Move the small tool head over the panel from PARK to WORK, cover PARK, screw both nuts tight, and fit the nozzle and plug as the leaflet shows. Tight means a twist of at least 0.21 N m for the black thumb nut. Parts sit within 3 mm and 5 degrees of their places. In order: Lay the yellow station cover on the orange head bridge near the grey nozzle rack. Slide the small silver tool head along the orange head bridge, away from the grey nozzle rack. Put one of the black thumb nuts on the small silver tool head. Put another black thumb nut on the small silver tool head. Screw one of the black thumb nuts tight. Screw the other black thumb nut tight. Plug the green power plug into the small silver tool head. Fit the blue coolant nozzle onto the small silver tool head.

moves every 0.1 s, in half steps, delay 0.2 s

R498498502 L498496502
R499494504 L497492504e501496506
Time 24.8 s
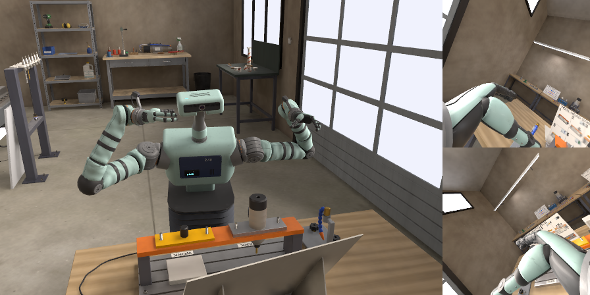C520 R458581565598499522522494403081t513490603i518589604m503590605e376647563 L582604597467524409407507535081t513510603i518411604m503411605e603657676

R499484508e485484516 L499484506e491482525
R498472510498500500500e474468530 L499474508498500500500e486466540
R496462509e475462534 L496464509e488452544
R497456507e479456537 L499456508e490442541
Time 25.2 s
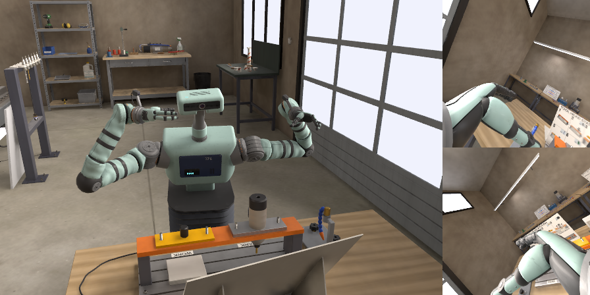C520 R458578565598499522522494403081t513490603i518589604m503590605e373642566 L582601598467523409407507536081t513510603i518411604m503411605e601653681

R497450504e481448537 L499448504e493432537
R500444502e483440536 L499442504e496424534
R500444502500500500500e486440532 L498444502500500500500e497426528
R498454500e489452526 L498454502e498440522
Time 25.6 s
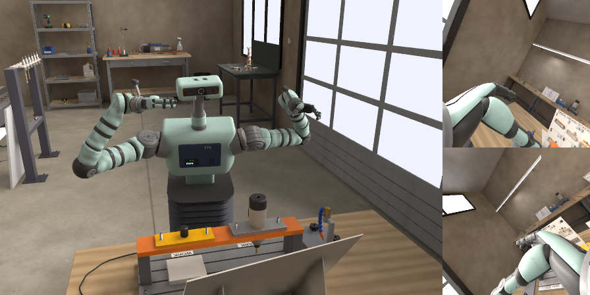C520 R457567567598499522522493403081t513490603i518589604m503590605e368630574 L582590599467523409407507536081t513510603i518411604m503411605e599638689

R498464500e494464521 L500464502e499452516
R500462502e494460521 L500462502e501450514
R500458502e494458523 L498458502e501448514
R498458502e494456523 L499458504e502446513
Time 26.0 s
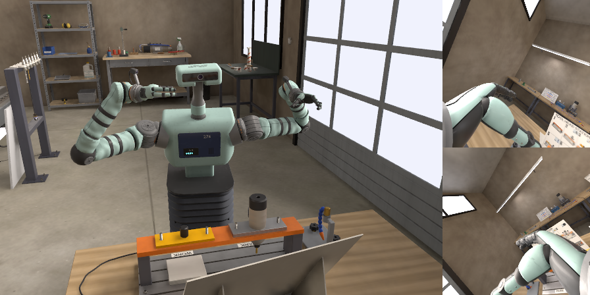C520 R457558566598499522522493403081t513490603i518589604m503590605e366620579 L582581599467523409407507536081t513510603i518411604m503411605e599626694

R498456502e494454521 L500456502e502444511
R500460502e494456519 L498458502e502446509
R500462500e497460518 L498460500e503452507
R498462500e497460518 L500462500e502452509
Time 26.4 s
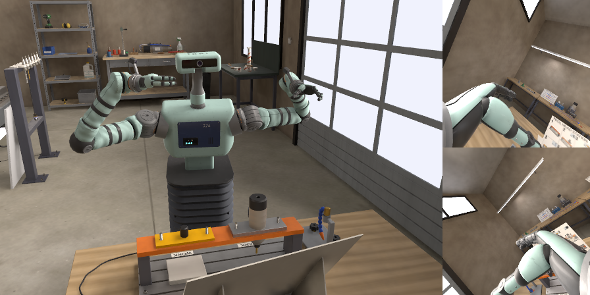C520 R458549567598499522522493403081t513490603i518589604m503590605e365610584 L582572599467523409407507536081t513510603i518411604m503411605e599614696

R498460502e497458518 L500460502e502452509
R498458502e497456518 L497458504e503450505
R500456500e497452518 L498456502e503446505
R500456500e497450518 L500454500e503446505
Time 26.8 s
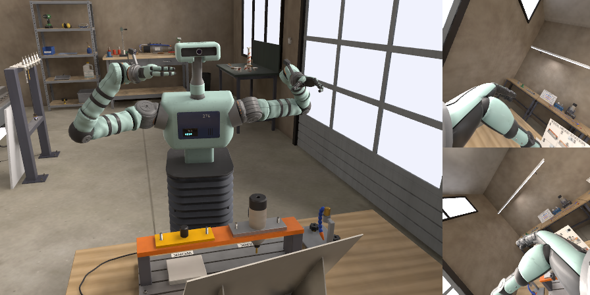C520 R457539566598499522522493403081t513490603i518589604m503590605e364601588 L582562599467523408407507536081t513510603i518411604m503411605e600603698

R498456500e495450517 L500454500e504446503
R498460500e495454515 L498458500e504452501
R498464500e497460514 L498462500e504458501
R498464500e495458513 L500462500e504456501
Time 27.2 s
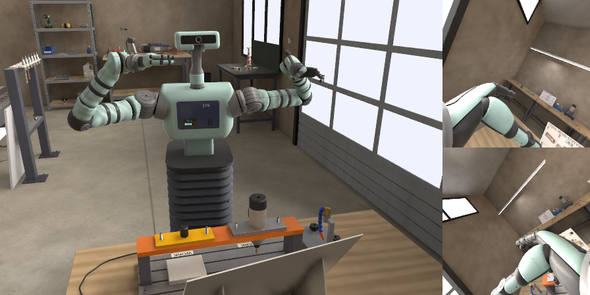C520 R458531566598499522522493403081t513490603i518589604m503590605e363590592 L582554598467523408407507536081t513510603i518411604m503411605e601592699

R498464500e495458515 L500464502502500500500e504460501
R498472500502500500500e493462515 L498472502e504464503
R500482500e494472513 L498482502e502478502
Re495486507 L500492502e502494498
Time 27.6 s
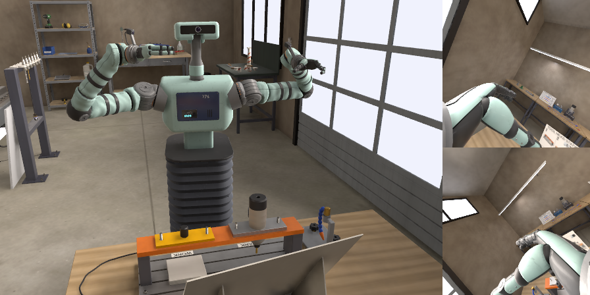C520 R458525565598499522522494403081t513490603i518589604m503590605e362581595 L582548597467524409407507536081t513510603i518411604m503411605e601583699

hold
hold
R498494502
hold
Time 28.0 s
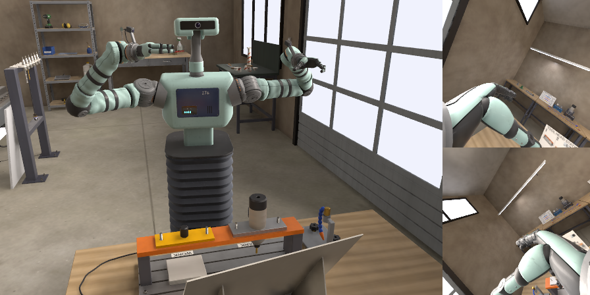C520 R458524565598499522522494403081t513490603i518589604m503590605e362580596 L582547597467524409407507536081t513510603i518411604m503411605e602583699

hold
B506498502
B517495505
B529492508
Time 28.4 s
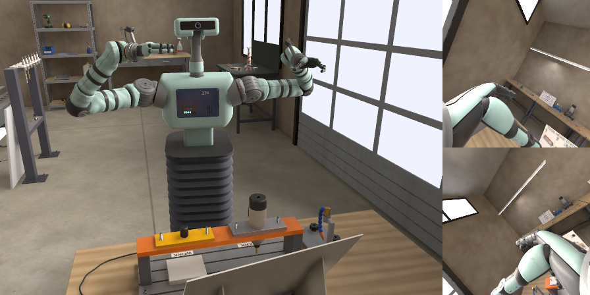C520 R458524565597499522522494403081t513490603i518589604m503590605e361580594 L582547598467523408407507535081t513510603i518411604m503411605e601583698

B540489511
L494500478 B549487514
B556485516
B560484517
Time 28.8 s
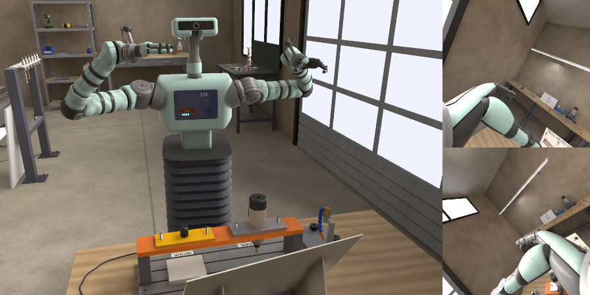C520 R459524543597499526526494404081t513490603i518589604m503590605e361580574 L581547581470524407405507532081t513510603i518411604m503411605e598582685

B561484517
B560484517
B556485516
B550487514
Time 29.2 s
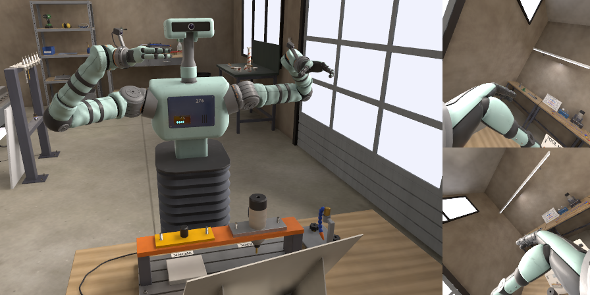C520 R461524518595499530530494405081t513490603i518589604m503590605e362579541 L582547562475524406404507527081t513510603i518411604m503411605e592583665

B541489512
B531491509
B519495505
hold
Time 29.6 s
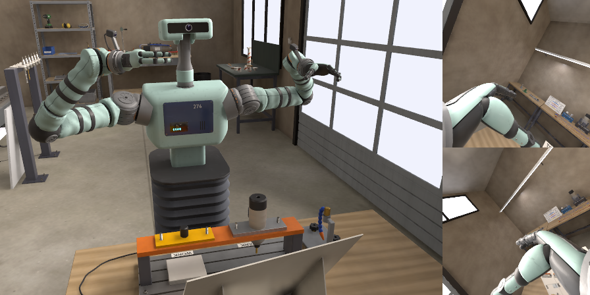C520 R463524498594499534534495406081t513490603i518589604m503590605e364579519 L582547546478524405403507524081t513510603i518411604m503411605e589583651

hold
hold
hold
hold
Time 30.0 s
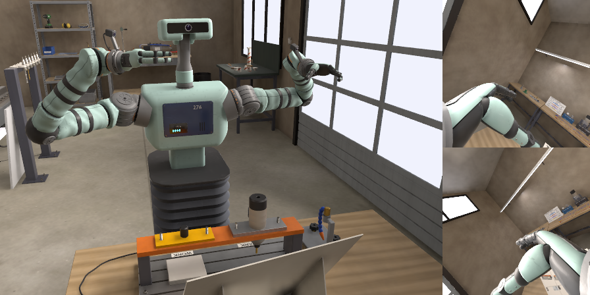C520 R463523499594499534534494406081t513490603i518589604m503590605e364579517 L583547547479523405403507524081t513510603i518411604m503411605e589583649

hold
hold
hold
hold
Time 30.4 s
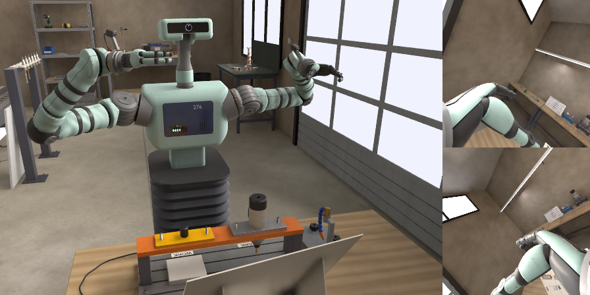C520 R464524497594499534534495406081t513490603i518589604m503590605e364580516 L583547545479524405403507524081t513510603i518411604m503411605e589583649

E500503
E498519
E495548
E491582
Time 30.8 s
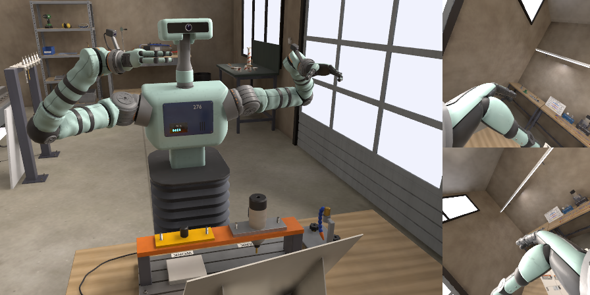C520 R464524498594499534534494406081t513490603i518589604m503590605e364579516 L583547546479524405403507524081t513510603i518411604m503411605e589583649

E488612
E486630
E486635
E487624
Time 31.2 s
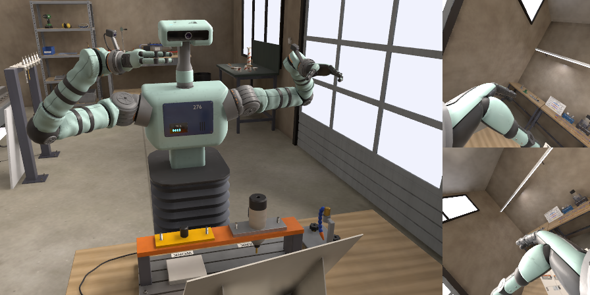C520 R464524498594499534534494406081t513490603i518589604m503590605e364579516 L583547546479524405403507524081t513510603i518411604m503411605e589583649

E489600
E493565
hold
hold
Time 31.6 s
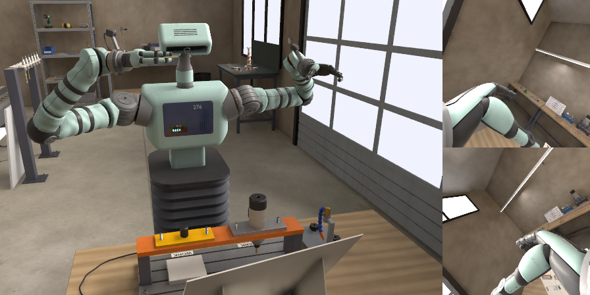C520 R464524498594499534534494406081t513490603i518589604m503590605e364579516 L583547546479524405403507524081t513510603i518411604m503411605e589583649

hold
hold
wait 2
R500504500507496497500t500501500i500499500m500499500 L493502496499506494500t500499500i500501500m500501500
R500512498515490495500t500506501i500494501m500493500 L486508489501512486500t500495501i500505501m500505500
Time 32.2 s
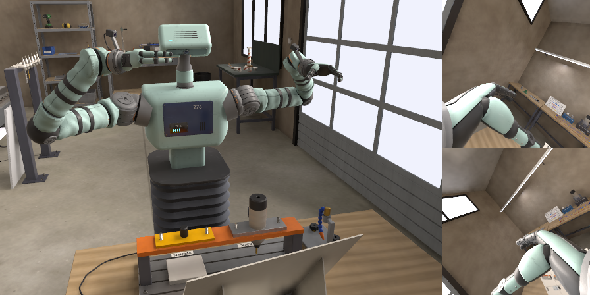C520 R464524498594499534534494406081t513490603i518589604m503590605e364579516 L583547546479524405403507524081t513510603i518411604m503411605e589583649

R501516496522484492500t500511501i500488501m500488500 L479514483501518478500t500496501i500505501
R501520496527482489500t500515501i500486501m500488500 L474518480501522474500t500494501i500505501m500505500
R503524497531482488500t500513500i500488500m500488500 L472520478501524474500t500494501m500501500
R503524497531480490500t500512500i500489500m500488500 L472520478502524472500t500482502i500511502m500504501
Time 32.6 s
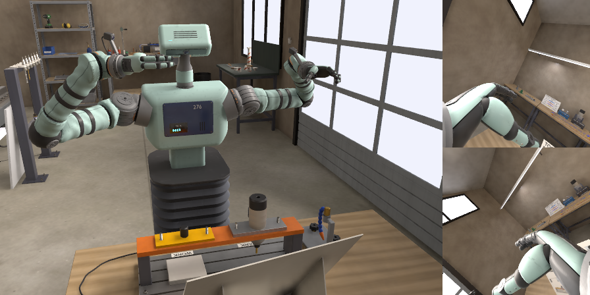C520 R464528497590488543544507410066t513500605i518578606m503579605e367586515 L579551542471529409409521536078t513506604i518416605m503415605e590586648

R503524497531482490500t500506500i500497500m500497500 L472518480500524471500t500497500i500502500m500502500
R502524498533484491500t501524496i500485498m500491498 L472520480502524472500t500487501i500508501m500506500
R502524498533484491500t500502500i500498500m500496500 L472520480502526472500t500508499i500496499m500501500
R500524498533484491500t501515497i500489498m500493499 L472520480502526472500i500496499
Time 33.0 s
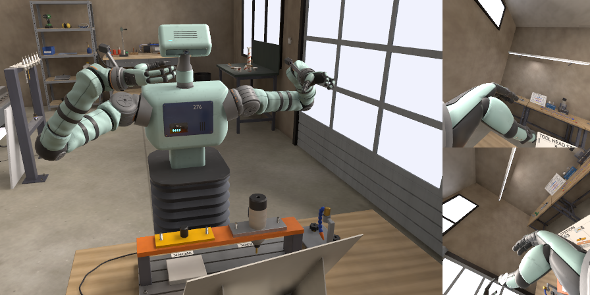C520 R465533496583472549555522419047t513510605i518569606m503571605e370595514 L573555537463536414421536550063t513496606i518422606m503418606e591588646

R500526498533484491500t500491501i500504501m500500501 L472520478501524474500m500498500
R502526498533486491500 L472520478501524474500
R502526498535486491500i500506501 L472522478500524471500
R502524500534486493500 L472522478500524471500
